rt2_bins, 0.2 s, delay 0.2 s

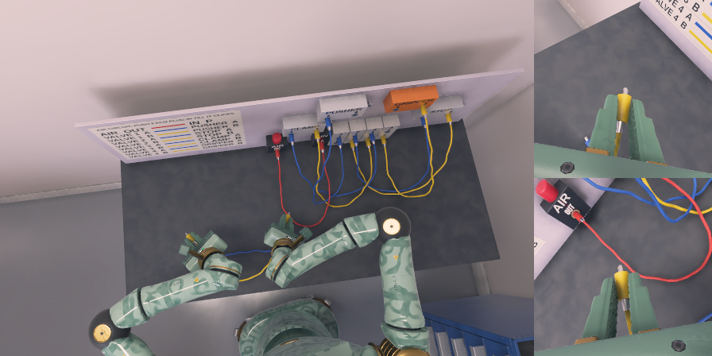R 506 -101 172, 63 -29 -72, -65 -70 -29, 13. L 530 179 235, 59 37 -71, 52 -85 -2, 13. Base. Camera 397 -6 1305, 22 -7 -97, -30 -95 0

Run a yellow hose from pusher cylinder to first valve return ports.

0 128 128 128 128 128 128 255 128 128 128 128 128 128 255 128 128 128
